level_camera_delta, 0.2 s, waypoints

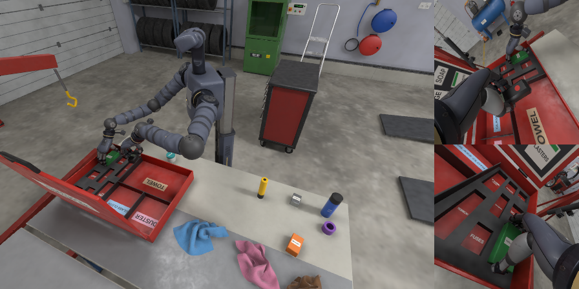R -669 940 901, 0 100 0, -35 0 -94, 96, tips 16 -16 120, 21 106 122, 4 103 126, -12 103 122, -28 99 105. L -435 770 774, -1 100 1, 97 1 -24, 31, tips 15 -23 124, 21 -69 125, 4 -69 125, -12 -68 121, -27 -66 109. Base. Camera 982, 1 67 74, 100 -1 0

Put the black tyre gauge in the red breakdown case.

R500502500500500500494t496510501i500498501m501484500r500495501l500501499 L500500500500500500485t500481495i499510498m500507497r500503499l500500500 B500500500
